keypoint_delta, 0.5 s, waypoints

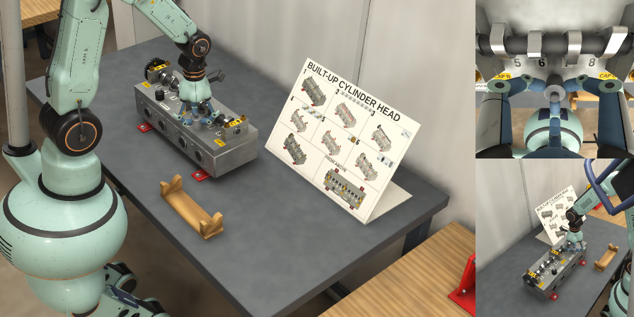R -107 1017 1440, 0 100 1, 14 1 -99, 30, tips 0 -24 132, 20 12 133, -19 11 133. Base. Camera 1988, 1 62 78, 100 -1 0

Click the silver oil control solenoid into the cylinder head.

R500497500497499513501499487t500495500i506504500m493504500 B500500500
